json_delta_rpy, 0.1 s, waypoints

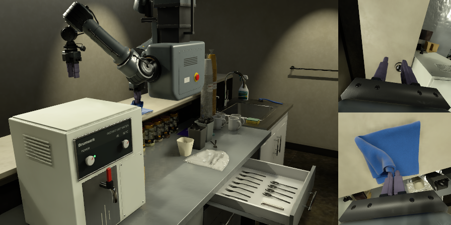R 350 -104 1221, 0 -1 -100, -14 -99 1, 6. L 443 289 1432, 0 0 -100, -100 6 0, 36. Base. Camera -846 1318 1667, 54 -80 -27, -83 -56 -2

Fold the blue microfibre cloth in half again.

{"right": {"position": {"x": -4.0, "y": -33.1, "z": -31.2}, "rotation": {"roll": 1.2, "pitch": -0.2, "yaw": 0.9}, "grip": 0.04}, "left": {"position": {"x": 0.0, "y": -0.2, "z": 0.2}, "rotation": {"roll": 0.4, "pitch": -0.3, "yaw": 0.3}}, "base": {"forward": 0.3, "left": 0.1, "turn_left": 0.0}}
